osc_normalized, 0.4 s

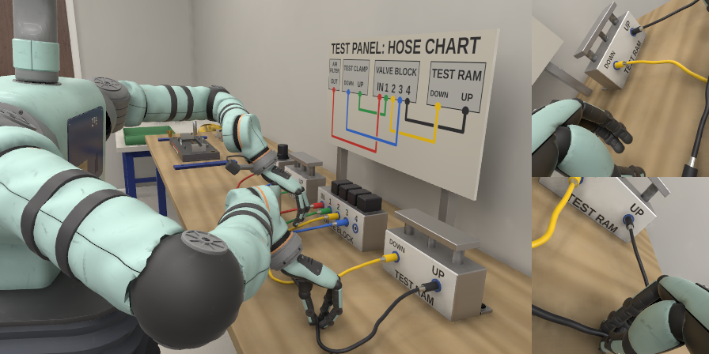R 469 -155 14, 4 -1 -100, 95 -30 4, 1, tips 12 29 106, 21 42 105, 6 44 106. L 452 102 78, 0 0 -100, -95 31 0, 25, tips 13 -21 105, 20 -58 106, 6 -58 106. Base. Camera 334 -733 411, 9 96 -27, 100 -9 0

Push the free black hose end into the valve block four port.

[0.031, -0.050, 0.000, 0.006, 0.006, -0.042, 1.00, 0.000, 0.000, 0.000, 0.000, 0.000, 0.000, 0.000, 0.000, 0.000, 0.000, -0.002, 0.000, 0.000, 0.000, 0.000, 0.39, 0.000, 0.000, 0.000, 0.000, 0.000, 0.000, 0.000, 0.000, 0.000, 0.000, 0.000, 0.000]
